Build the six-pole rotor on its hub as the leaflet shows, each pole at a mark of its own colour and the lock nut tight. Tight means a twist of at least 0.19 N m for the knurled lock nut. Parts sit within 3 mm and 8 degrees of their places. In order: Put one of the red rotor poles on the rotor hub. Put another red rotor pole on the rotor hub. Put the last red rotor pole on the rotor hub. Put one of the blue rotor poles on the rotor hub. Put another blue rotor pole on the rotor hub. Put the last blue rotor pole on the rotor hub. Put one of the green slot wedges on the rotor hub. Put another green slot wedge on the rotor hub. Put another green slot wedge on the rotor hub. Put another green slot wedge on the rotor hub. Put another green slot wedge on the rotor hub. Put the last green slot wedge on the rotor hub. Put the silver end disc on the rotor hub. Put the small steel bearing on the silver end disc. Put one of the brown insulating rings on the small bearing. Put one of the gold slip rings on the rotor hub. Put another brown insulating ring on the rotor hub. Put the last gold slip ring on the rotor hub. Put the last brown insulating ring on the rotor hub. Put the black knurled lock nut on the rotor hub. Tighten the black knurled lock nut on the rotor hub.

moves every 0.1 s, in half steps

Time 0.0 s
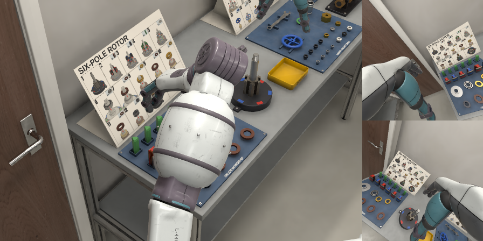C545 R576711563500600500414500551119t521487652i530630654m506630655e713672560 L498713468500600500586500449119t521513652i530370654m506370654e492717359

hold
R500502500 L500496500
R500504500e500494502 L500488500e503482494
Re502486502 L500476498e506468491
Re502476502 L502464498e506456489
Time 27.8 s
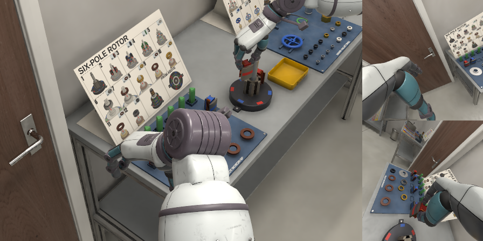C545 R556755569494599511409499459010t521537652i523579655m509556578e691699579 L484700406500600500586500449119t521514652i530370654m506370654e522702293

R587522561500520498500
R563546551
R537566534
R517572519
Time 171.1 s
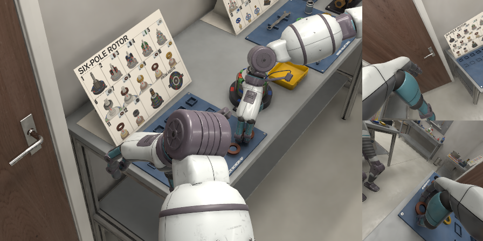C545 R556804537500600500455500411040t521528653i533588654m509588654e669717581 L484700406500600500586500449119t521514652i530370654m506370654e522702293

R500496500
R500488500e498488502
R500466500
R498436500
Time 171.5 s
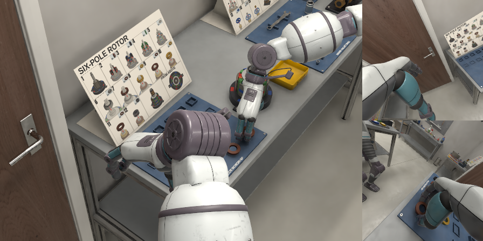C545 R556800537500600501455500411040t521528653i534588654m509588654e669715582 L484701406500600500586500449119t521514652i530370654m506370654e522703293

R497402504
R499382506e516462499
R501372516e512458498
R501366529e512458498
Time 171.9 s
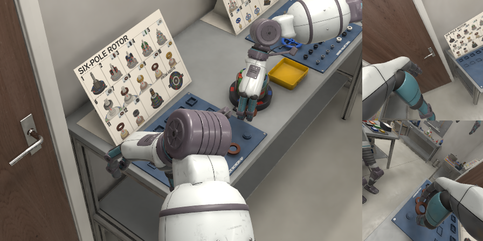C545 R556776539499600501455500410040t521528653i534588654m509588654e673708581 L484700406500600500586500449119t521514652i530370654m506370654e522703293

R509378546e519466497 Le500502500
R513386567e519472497
R518410590e517478497 Le503490494
R522446613e512492498
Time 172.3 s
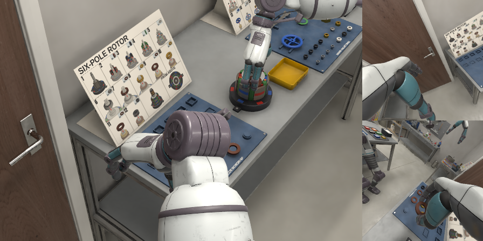C545 R559756553499600500455500410040t521528653i534588654m509588654e677703581 L484700406500600500586500449119t521514652i530370654m506370654e522703294

R519462631e506494499
R522482635e500500500
R520490627e494498501
R515498608e490494500
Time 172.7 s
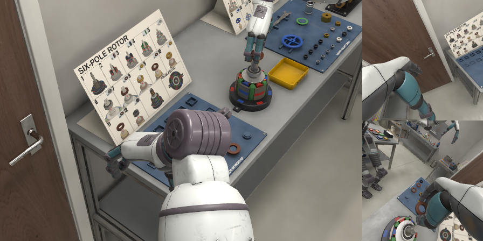C545 R562751579499600499455499411040t521528653i534588654m509588654e679702581 L484700406500600500586500449119t521514652i530370654m506370654e522702293

R511516579e486502502
R508532550
R506538527
hold
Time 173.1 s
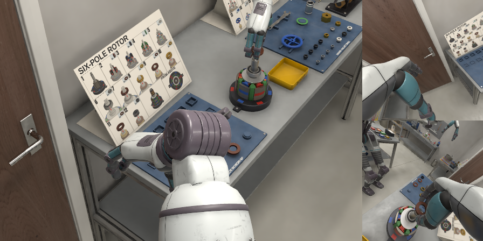C545 R564756588500600500455500411040t521528653i534588654m509588654e677703581 L484700406500600500586500449119t521514652i530370654m506370654e522702293

hold
hold
hold
R500512498
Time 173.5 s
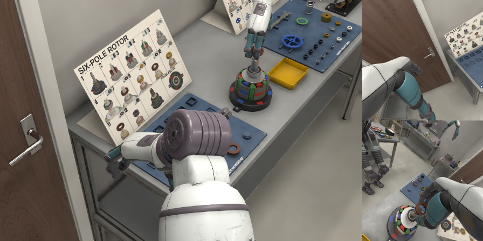C545 R564756588500600501455500411040t521528653i534588654m509588654e677703581 L484700406500600500586500449119t521514652i530370654m506370654e522702293

R502526498
R504538501
R502540500
R500548500
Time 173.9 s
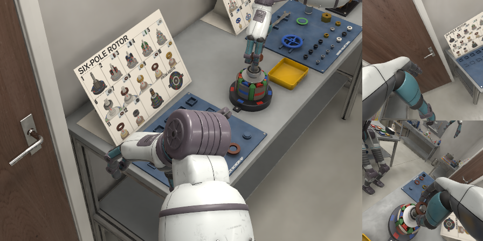C545 R564764588500600500455500411040t521528653i534588654m509588654e678705581 L484700406500600500586500449119t521514652i530370654m506370654e522702293

R500552500t502512498i499494499m499495499e496508501
R502548502t501504500i500498500m500498500
R502536500t500499500i500501500m501500500
R502524500m501501500
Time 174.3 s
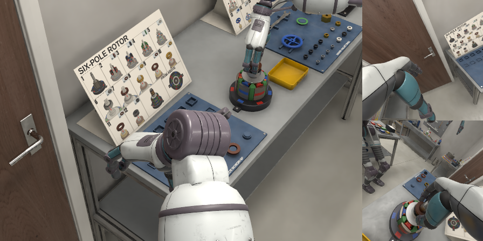C545 R564773588500600500455500411043t521526653i534590655m509589654e677707581 L484700406500600500586500449119t521514652i530370654m506370654e522702293

R500512500t500499500i500501500
Ri500501500m500501500
R500500500t500497500i500503500m500503500
Rt501493500i500506500m499507500
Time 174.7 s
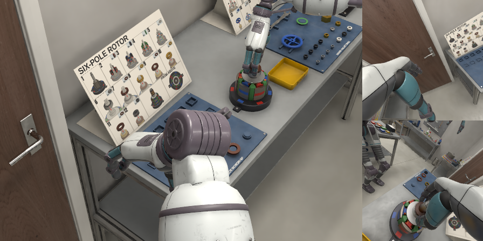C545 R564774588500600500455500411048t521524653i534592655m510592654e677708581 L484700406500600500586500449119t521514652i530370654m506370654e522702293

Rt500493500i500507500m499508500
Rt500495500m500505500
hold
R500484500
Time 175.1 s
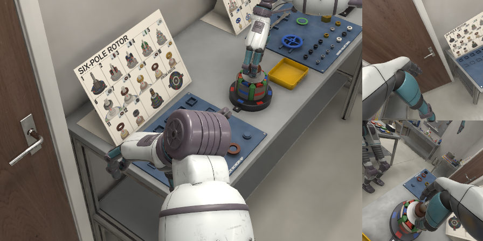C545 R564773588500600500455500411060t521518653i534598655m509599654e677708581 L484700406500600500586500449119t521514652i530370654m506370654e522702293

R498456502
R496420499500502500500
R495392493500506500500e502464498
R479404468500514500500i500499500m500499500
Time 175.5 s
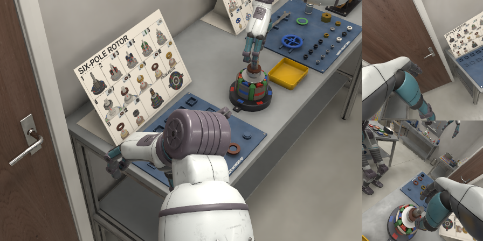C545 R564760588500600500454500411060t521518653i534598655m509598654e678704581 L484700406500600500586500449119t521514652i530370654m506370654e522702293

R450448435500526500500
R428508409498532498500t500501500
R419540402500534500500m500499500e477502502
R419556402500534502500t500502500i500499500e473500502
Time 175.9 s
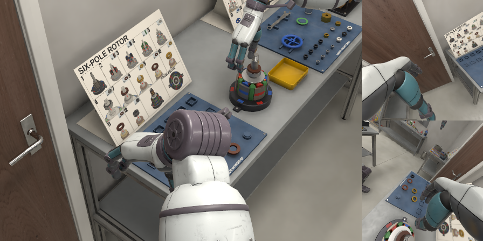C545 R550758570501600501435501424058t521519653i534597655m509597654e675702581 L484701406500600500586500449119t521514652i530370654m506370654e523702293

R423566402500534502500t501505500i500497500m500498500e463502502
R426574409498534502500t500501500i500499500m500499500e461504502
R431588414499534504500
R437600425499532504500
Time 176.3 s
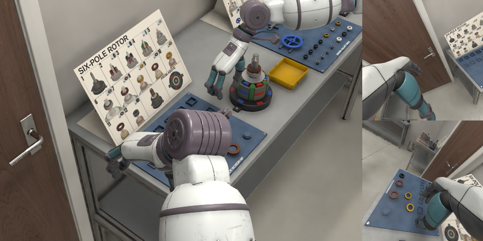C545 R536773552501600501419501441055t521521653i534596655m509596654e666702581 L484700406500600500586500449119t521514652i530370654m506370654e522702293

R450614437499528504500e451522500
R463612455499524504500t500501500i500499500m500499500e460522499
R482600473500518502500e474522500
R494568487500512502500e486518500
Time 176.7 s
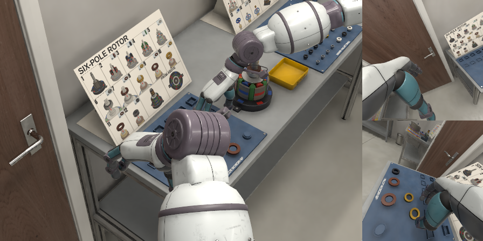C545 R529793544501600500411501454054t521521653i534595655m509595654e657706581 L484700406500600500586500449119t521514652i530370654m506370654e522702293

R501536496
hold
hold
hold
hold
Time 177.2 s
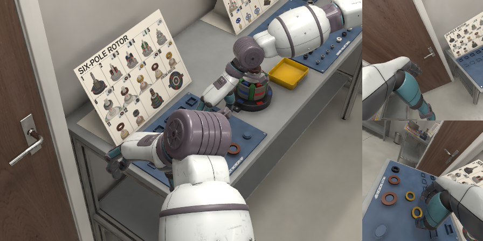C545 R529795544500600500410500455054t521521653i534595655m509595654e657707581 L484700406500600500586500449119t521514652i530370654m506370654e522702293

R500502500
R500502500
R500504500
hold
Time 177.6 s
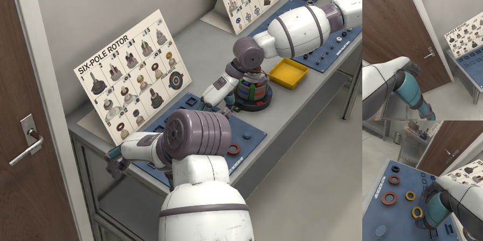C545 R529796544500600500410500455054t521521653i534595655m509595654e657708581 L484700406500600500586500449119t521514652i530370654m506370654e522702293

hold
hold
R500522502
R502542502500502500500t500501500i500498500m500498500
R502548502t500505500i500495500m500495500
